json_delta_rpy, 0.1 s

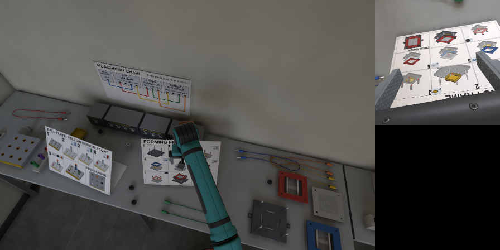R 578 179 340, 0 0 -100, 0 100 0, 110. Base. Camera 136 198 1268, 57 -3 -82, -4 -100 1

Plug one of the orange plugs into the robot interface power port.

{"arm": {"position": {"x": 7.2, "y": 0.0, "z": -2.1}, "rotation": {"roll": 0.0, "pitch": -1.0, "yaw": 3.5}, "grip": 0.95}}
